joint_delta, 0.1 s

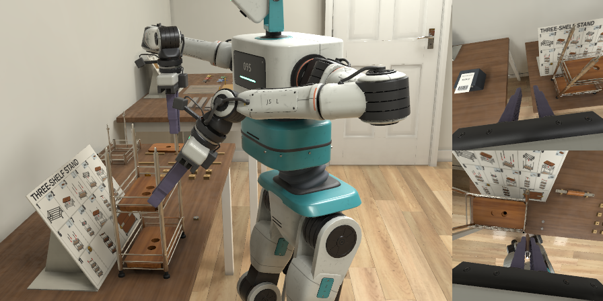R joints 105 42 -85 127 -72 95 -63, 322 -140 345, 0 -1 -100, -50 -86 1, 11. L joints 116 77 -120 132 68 -48 37, 472 233 304, 57 -29 -77, -46 -89 0, 32. Torso joints 385. Base. Camera 690 1231 729, -34 -89 -31, -93 37 -4

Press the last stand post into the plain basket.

R488479480497477475492489 L498500498500497503501500 T502 B500500500
